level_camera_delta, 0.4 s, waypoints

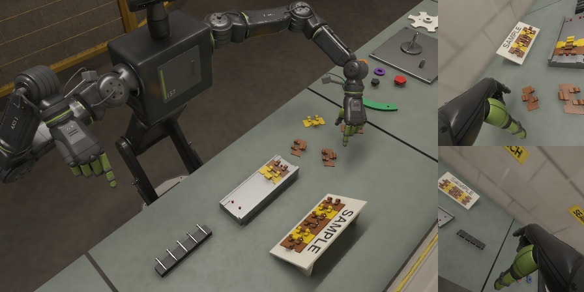R -292 664 520, 0 100 0, 70 0 -72, 72, tips 15 -12 123, 15 106 124, 6 44 75, -10 40 66, -21 39 60. L 411 976 910, -11 99 -1, -7 0 100, 60, tips 15 5 125, 15 -96 127, 6 -44 74, -10 -40 66, -21 -39 59. Base. Camera 1066, -2 75 66, 100 3 0

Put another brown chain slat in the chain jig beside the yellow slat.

R500500500500500500499t500500500i500500500m500500500r500500500l500500500 L537500553502432495499t500499500i500498499m499500500r500500500l500501500 B500500500
